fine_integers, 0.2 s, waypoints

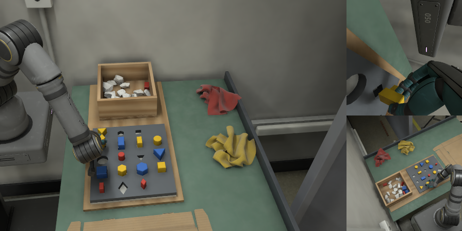R 344 -53 73, 54 55 -63, -75 66 -7, 15, tips 13 19 104, 18 46 105, 4 47 105. Base. Camera 421 -851 897, 15 72 -67, 99 -16 5
34371,-5266,7334,-9781,20649,3729,1470,1285,1907,10445,1771,4603,10528,358,4670,10531,0,0,0

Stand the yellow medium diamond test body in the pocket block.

34253,-5199,6708,-9747,20669,3700,148,1377,3347,10138,1714,3841,10227,324,4232,10300,1,1,0
